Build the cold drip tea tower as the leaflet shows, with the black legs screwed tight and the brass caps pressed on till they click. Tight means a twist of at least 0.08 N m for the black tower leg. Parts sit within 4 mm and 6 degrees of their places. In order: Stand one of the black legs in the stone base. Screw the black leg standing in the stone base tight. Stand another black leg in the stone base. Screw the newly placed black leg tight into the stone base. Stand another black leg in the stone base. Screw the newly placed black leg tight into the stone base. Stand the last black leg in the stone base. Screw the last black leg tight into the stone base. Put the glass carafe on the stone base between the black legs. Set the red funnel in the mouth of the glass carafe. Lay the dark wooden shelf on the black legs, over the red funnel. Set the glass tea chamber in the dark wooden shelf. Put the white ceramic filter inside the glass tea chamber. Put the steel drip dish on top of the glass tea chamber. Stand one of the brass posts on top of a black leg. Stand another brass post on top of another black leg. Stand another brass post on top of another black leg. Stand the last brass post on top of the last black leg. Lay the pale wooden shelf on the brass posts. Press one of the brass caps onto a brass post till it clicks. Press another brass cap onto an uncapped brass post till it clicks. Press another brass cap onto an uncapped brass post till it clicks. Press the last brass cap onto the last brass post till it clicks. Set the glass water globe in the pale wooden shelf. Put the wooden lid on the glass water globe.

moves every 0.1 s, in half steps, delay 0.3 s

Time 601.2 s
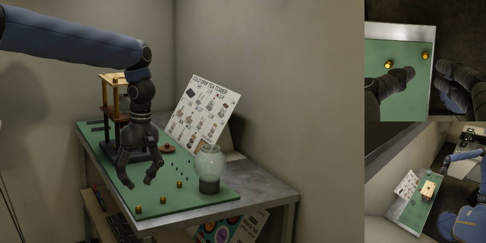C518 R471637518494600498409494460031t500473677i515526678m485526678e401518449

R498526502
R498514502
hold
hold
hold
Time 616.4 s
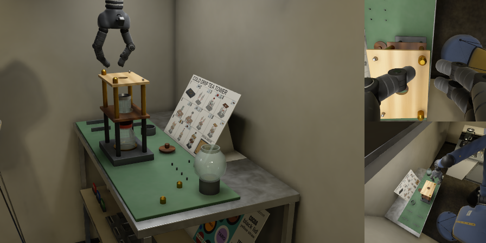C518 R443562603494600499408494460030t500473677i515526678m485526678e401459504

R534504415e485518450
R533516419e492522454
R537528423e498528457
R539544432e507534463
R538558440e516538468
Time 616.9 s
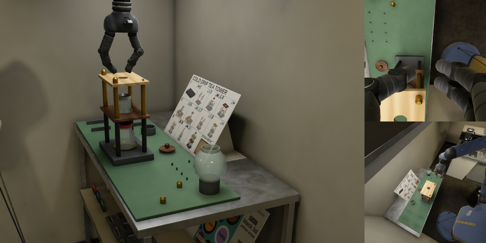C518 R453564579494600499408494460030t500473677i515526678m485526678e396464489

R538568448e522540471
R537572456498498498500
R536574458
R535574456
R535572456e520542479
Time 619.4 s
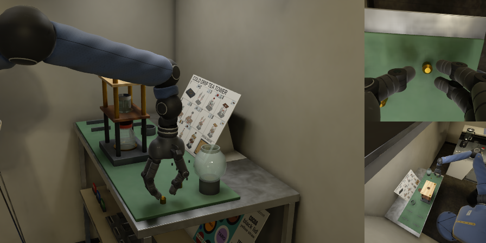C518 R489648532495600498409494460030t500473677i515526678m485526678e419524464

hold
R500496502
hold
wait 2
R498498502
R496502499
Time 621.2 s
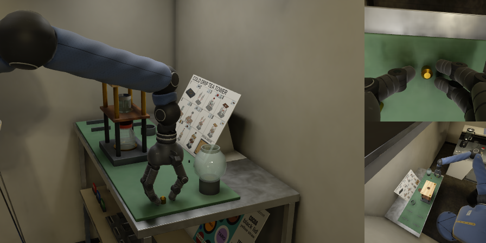C518 R488653532496600498409495460030t500473677i515526678m485526678e420526464

Rt500505500i500495500m500495500
hold
Rt500505500i500495500m500495500
Rt500505500i500495500m500495500
Rt500505500i500495500m500495500
Rt500505500i500495500m500495500
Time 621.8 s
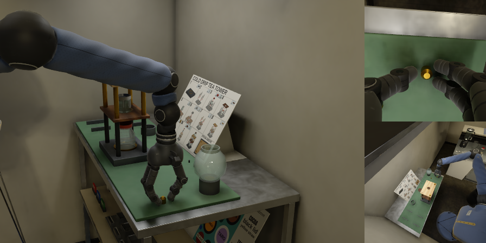C518 R488653532496600498409495460021t500478677i515521678m485521678e420526464

Rt500505500i500495500m500495500
Rt500505500i500495500m500495500
Rt500500499i500495500m500499500
Rt500503499i500499499m500497499
Rt500509496i500495497m500493497
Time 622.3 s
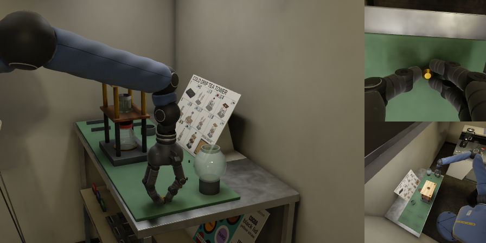C518 R488653532496600498409495460009t500484677i515515678m485516679e420526464

Rt500515494i500492496m500489495
Rt500512495i500493497m500491496
Rm500490496
hold
Ri500493498
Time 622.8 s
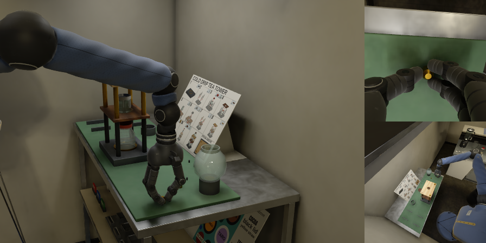C518 R488653532496600498409495460005t500486676i515513677m485515678e420526464

hold
Rt500511495m500489496
Ri500493497
R498494502t500512495i500492497
R498486502m500488496
R498476502
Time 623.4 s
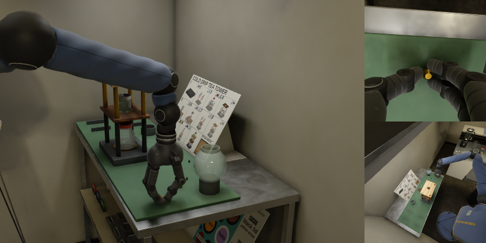C518 R488653532496600498409495460005t500486676i515512677m485515678e420526464

R497466504t500513495m500488495
R497456506
R495444505i500491497m500487495e495476503
R492432509t500513494
R490420521t500514494i500491496
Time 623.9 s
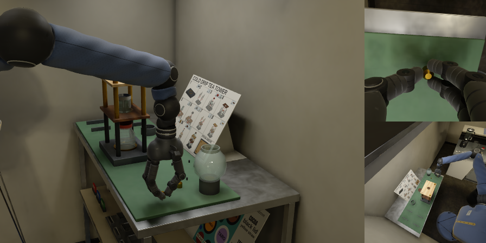C518 R488647532496600498409496460005t500486676i515512677m485514678e418524463

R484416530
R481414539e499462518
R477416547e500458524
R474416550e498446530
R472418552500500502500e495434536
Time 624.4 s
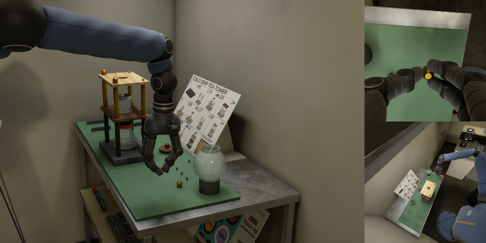C518 R485626538496600498409496460005t500486676i515512677m485514678e416514464

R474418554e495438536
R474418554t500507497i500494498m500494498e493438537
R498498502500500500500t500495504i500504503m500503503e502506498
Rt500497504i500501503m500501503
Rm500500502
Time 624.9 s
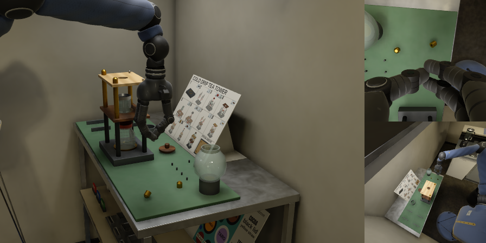C518 R479605552496600498409495460000t500495673i515507675m485506675e413497473

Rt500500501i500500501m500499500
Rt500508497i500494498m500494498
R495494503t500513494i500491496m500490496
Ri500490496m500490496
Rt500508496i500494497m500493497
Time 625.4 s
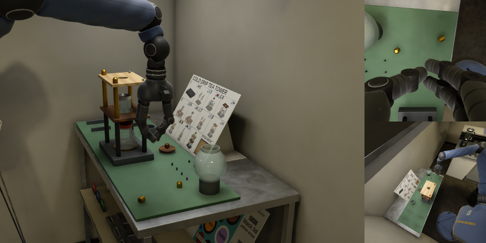C518 R480609549496600498409495460000t500493676i515508678m485507678e414501471

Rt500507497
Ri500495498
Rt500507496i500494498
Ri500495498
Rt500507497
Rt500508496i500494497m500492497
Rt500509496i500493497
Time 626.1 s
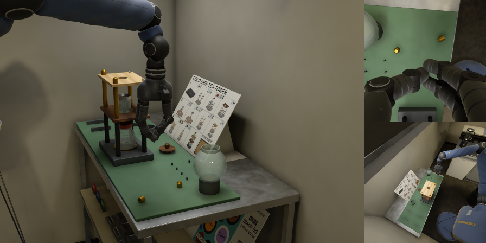C518 R480609549496600498409495460000t500494676i515506678m485505678e414501471

Rt500508496i500494497m500493497
Ri500495498
Rm500494497
hold
hold
Ri500494497m500493497
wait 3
Rt500509496
hold
hold
Rt500508496
Ri500494498
hold
hold
Rt500507497i500495498m500494498
hold
Rt500506497
Rt500505498i500496499m500495498
hold
Rt500505498m500496498
Rt500503499i500498499m500497499
Rt500502499m500498499
hold
Ri500498499
Rt500504498i500497499m500497499
hold
Rm500496498
hold
hold
Rt500505498i500497498
hold
Ri500496498
Rt500506497m500495498
Ri500495498
hold
Rt500506497m500494498
Ri500495498
hold
Rt500505498m500495498
Ri500496499m500496498
hold
Rt500504498i500497499m500497498
Rt500503499i500498499m500497499
Ri500497499
Rt500504498m500496498
Rt500503499i500498499m500498499
Rt500502499
Rt500503499m500497499
Rt500503498
hold
hold
Rt500506497i500495498m500495498
Rt500507497m500494498
Rm500494498
Rm500495498
Rt500505498i500497498m500497498
Rt500504498i500497499
Rt500505498
Rt500507497i500495498m500494498
hold
Rt500506498i500496498m500495498
Rt500504498i500497498m500497498
Rt500503499i500498499m500497499
Rt500503498
Rt500505497i500495498m500495498
Rt500504498i500496499m500496498
Rt500506497i500495498m500495497
Rt500507497i500495498m500494497
Rm500495498
Ri500495498m500494498
Rm500495498
Rt500506498i500496498
Rt500505498m500496498
hold
Rt500503499i500498499m500497499
Rt500504498i500497499
hold
Rt500503498i500497499
hold
Rt500504498m500496498
Rt500506498i500495498m500495498
Rt500506497
Rt500505498i500496498m500496498
Rt500504499i500497499m500497499
Rt500504498m500496498
Rt500503499i500498499m500497499
Rt500501499i500499499m500499499
Rt500502499i500498499m500498499
Rt500503499i500497499m500497499
Rt500506497i500495498m500495498
Ri500496498
Rt500503499i500497499m500497499
Rt500504498i500496498m500496498
hold
Rt500504498i500497499m500497498
Rt500505498i500496499m500495498
Rt500506497i500495498
Ri500495498m500495498
R496502499t500503498i500498498m500497498
R494510497500498500500t500499500i500500499m500500499
R493524493500492500500t500488501i500511501m500511501
R494534489500484500500t500494501i500504501m500505501
R492544486500474500500t500488501i500511501m500511501
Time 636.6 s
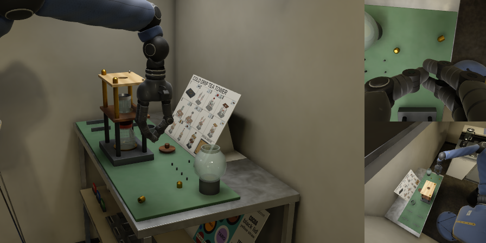C518 R480610549496600498409495459000t500494675i515506677m485505677e414502470

R491550484500468500500t500497500i500503500m500503500e502522488
R489554482500464500500t500490500i500511500m500511500e502522488
R489556482498462500500t500497500i500503500m500503500e504526489
R489560484500462500500t500491500i500510500m500510500e506528489
R490560486500464500500t500485500i500515500m500515500
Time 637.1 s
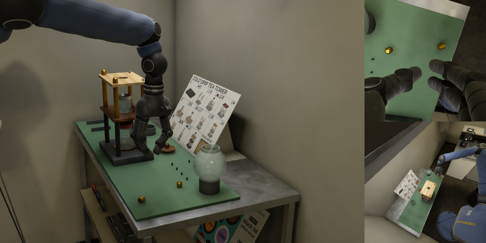C518 R478623544496600497422495438012t500482676i515516678m485516678e414507468

R494554489500472498500t500480500i500521500m500521500
R493552493500480500500
R494544497500488500500e509536494
R496536499e508546487
R496524499e506540487
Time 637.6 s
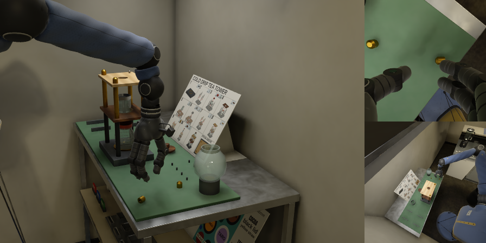C518 R477640540497600495443494418054t500461677i515537678m485537678e417513466

R496516499
R498508502
hold
hold
hold
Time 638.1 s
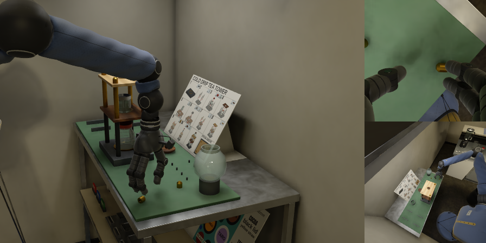C518 R477647540497600495444494417060t500458676i515541678m485541678e418520464

hold
R498500502
R496504501
R496508501
R496508499
R498506500
R498506502
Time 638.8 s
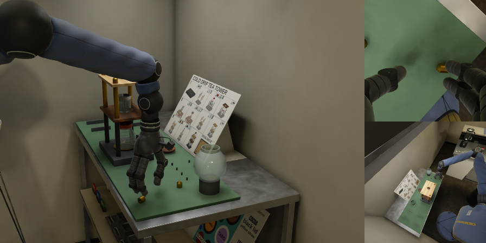C518 R476648540497600495444494417060t500458676i515541678m485541678e418521464

R498504502
hold
R498500502
hold
hold
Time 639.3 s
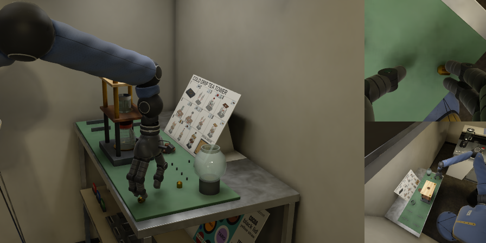C518 R476650540497600495444494417060t500458676i515541678m485541678e419522464

R498498502
hold
R498500500
hold
hold
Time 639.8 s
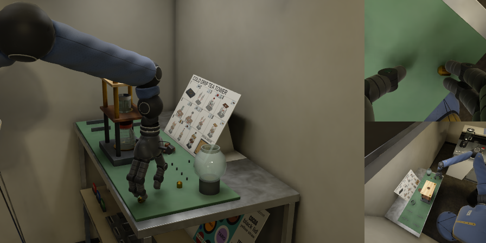C518 R476651540497600495444494417060t500458676i515541678m485541678e419522465

R498498502
R498500502
hold
R498498502
hold
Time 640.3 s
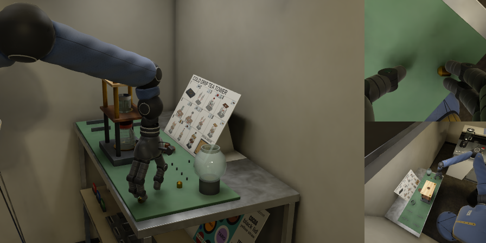C518 R476651540497600495444494417060t500458676i515541678m485541678e419523464

R498500502
hold
R498500502
hold
R498498502
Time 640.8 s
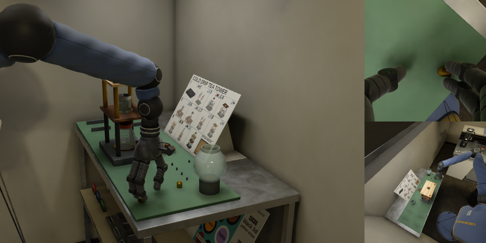C518 R476652540497600495444494417060t500458676i515541678m485541678e419523465

hold
hold
hold
hold
R498498500
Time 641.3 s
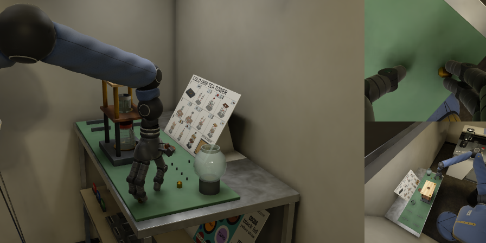C518 R476652540497600495444494417060t500458676i515541678m485541678e419523465

hold
R496500499
hold
hold
R496498499
hold
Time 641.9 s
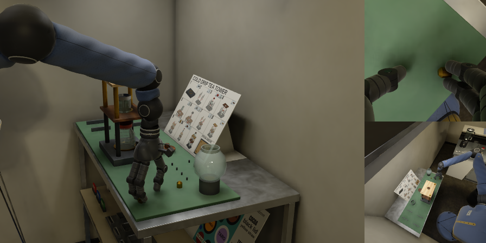C518 R476652539497600495444494417060t500458676i515541678m485540678e419523464

R496500499
R496498499
R496498499
R496498499
R496498499
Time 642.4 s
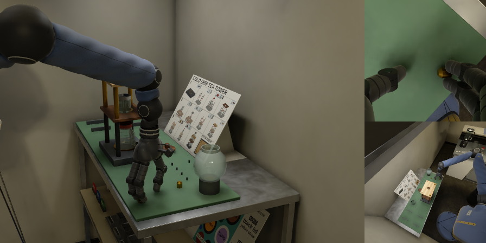C518 R476652539497600495444494417060t500458676i515540678m485540678e419523464

R496498499
R496498499i500501501
R496498499
hold
hold
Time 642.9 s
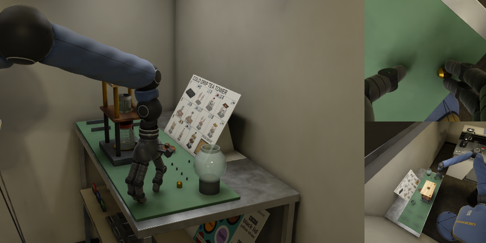C518 R476652538497600495444494417060t500458676i515540678m485540678e419523463

hold
hold
R496498499502500498500
hold
R496496499502500498500
R496496499502500498500i500499500
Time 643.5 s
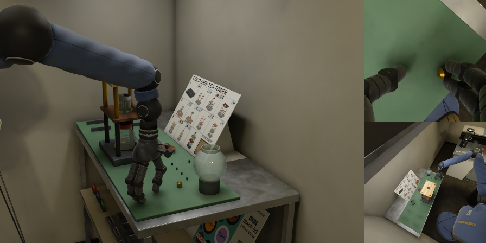C518 R475653538497600496444495417060t500458676i515541678m485540678e418524463

R496498499502500498500
R496498499502500498500
R496498499i500500499
R496498499502500498500
R496496499503500496500
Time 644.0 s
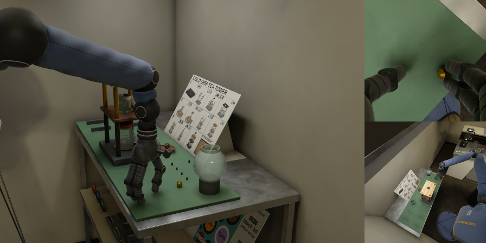C518 R475652538498600497444497417060t500458676i515541678m485541678e416524460

R496496497
R496498497
R496500499
R496498499
R496498499
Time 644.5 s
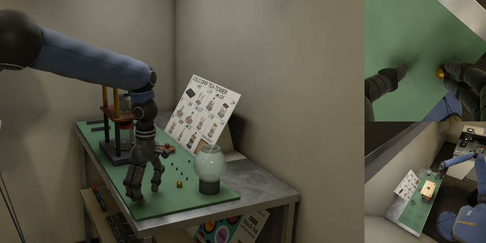C518 R474652537500600499444499417060t500458676i515541678m485541678e414525458

R496498499
R496498499
hold
hold
R498490502
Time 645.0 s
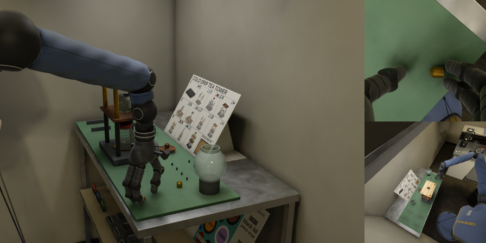C518 R474653536500600499444499417060t500458676i515541678m485541678e414526457

R498482502502498500500
R499480506502496500500
R502482509
R508488514500496500500
R509494518
R507502516500498500500
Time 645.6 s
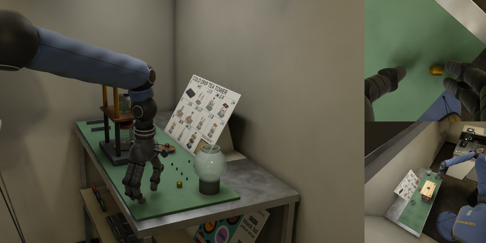C518 R474650537499600500446500416060t500458676i515541678m485541678e413525457

R502506509500498500500
R499504504
hold
hold
hold
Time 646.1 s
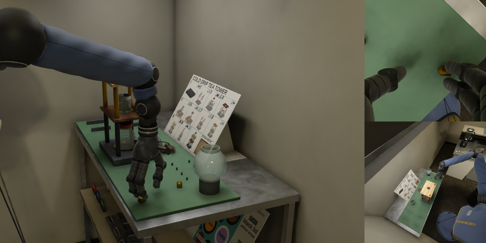C518 R476651540499600500448499415060t500458676i515541678m485541678e416525460

hold
R498498502
R498500502m500499500
hold
hold
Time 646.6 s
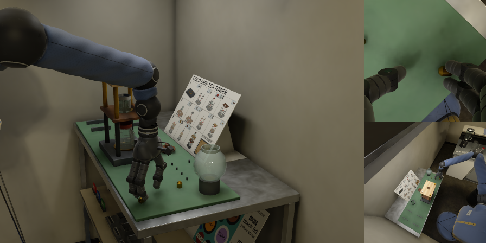C518 R476651540499600500448499415060t500458676i515541678m485541678e416525460

R498496502
hold
hold
hold
hold
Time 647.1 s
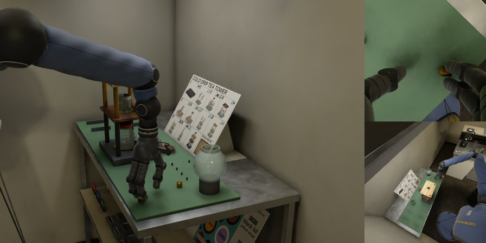C518 R476651540499600500448499415060t500458676i515541678m485540678e416525460

hold
R500498502
hold
R498500500
hold
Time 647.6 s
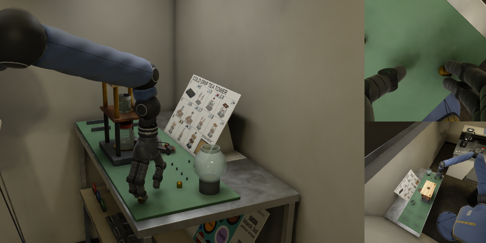C518 R476651540499600500448499415060t500458676i515541678m485540678e416525460

R498500502
hold
R498500502
hold
R496500499
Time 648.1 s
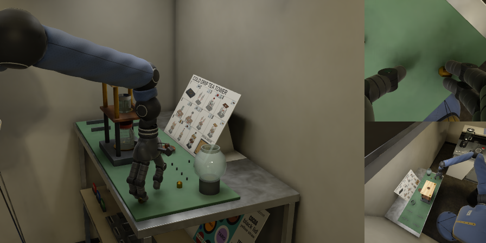C518 R476652540499600500448499415060t500458676i515541678m485540678e416525460

Rm500501500
hold
Ri500500501
R496500499
hold
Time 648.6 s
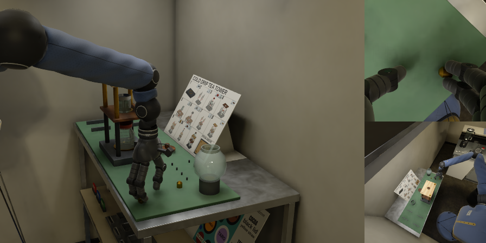C518 R476652540499600500448499415059t500458676i515540677m485540678e416525460

R496498497i500501501
Rm500502501
R496500499i500502501
R496500499
R496500497i500503500
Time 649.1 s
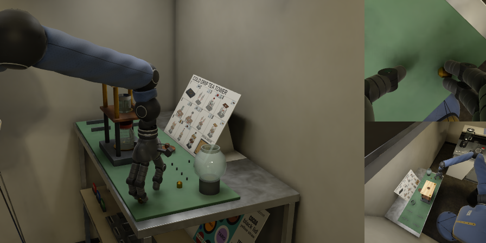C518 R476652539499600500448499415059t500458676i515539678m485540678e416525460

R496500497m500502500
R496498499
R496498499
R496500499m500502500
R496498499
